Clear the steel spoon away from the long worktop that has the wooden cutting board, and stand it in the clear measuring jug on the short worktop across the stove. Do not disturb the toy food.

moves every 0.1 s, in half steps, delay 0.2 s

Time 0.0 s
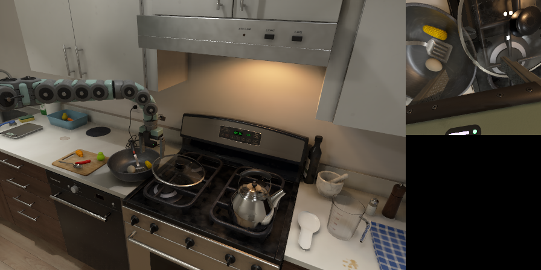C525 R441666540500600500591500458110e391577524

hold
B498503501
B495509503
B489518505
B484527507
B479535509
B474542512
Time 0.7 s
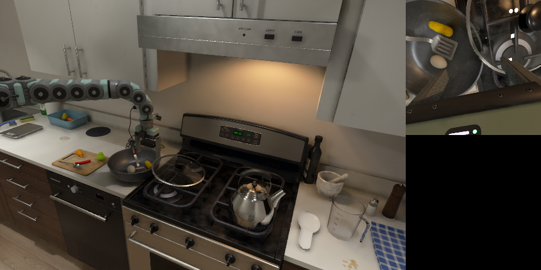C525 R431666541500600500591500459110e381577525

B471547513
B469551514
B467554515
B465556516
B465556516
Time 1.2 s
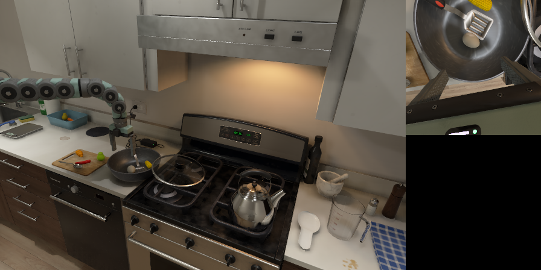C525 R394666545500600500593500464110e345577525

B467554515
B469550514
B472546513
B475541511
B479534509
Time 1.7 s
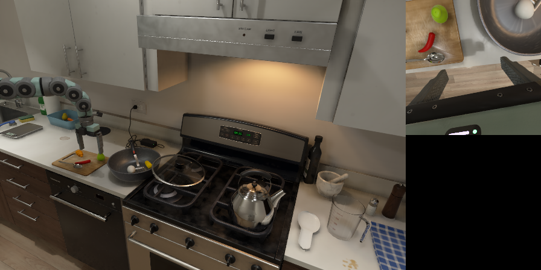C525 R354666546500600500595500469110e305577524

B484526507
B490517505
B495508503
hold
hold
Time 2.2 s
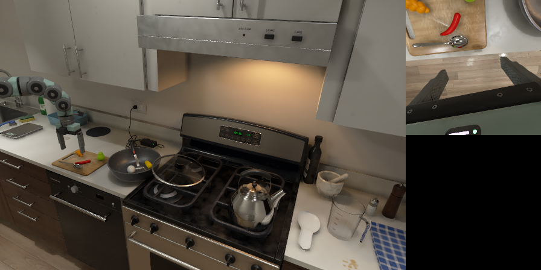C525 R336666545500600500596500472110e288577522

hold
hold
R495500503498496500495
R491500505496492497488
R484500510494488497500
R480500511492484497482
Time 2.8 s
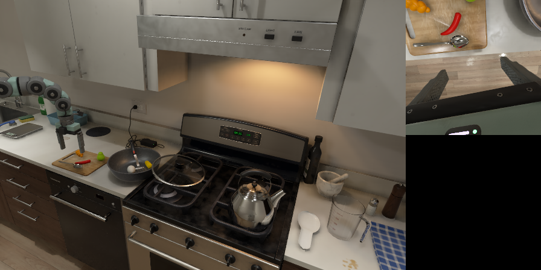C525 R336666546500600499596499473110e287578523

R473500516490478497500
R467502519489474494482
R464502521487470494500
R462504523485468494494
R464504525485466494500
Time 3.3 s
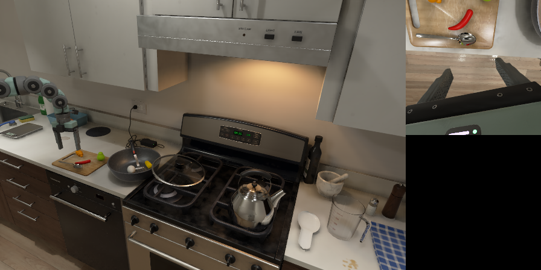C525 R328666550506599491600494496085e278581529

R462508526485466494494
R464508525485468494500e449514529
R465508527485468492493e446504536
R465510529485466494500e449512531
R464514527485466494494e450526525
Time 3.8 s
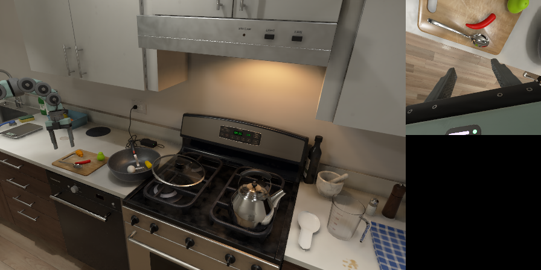C525 R318668557517597481596489527066e264586537

R466514525485468494500
R466516525485468494494
R468520525485466494500
R469520528487466492493
R472526524487468492500e451528513
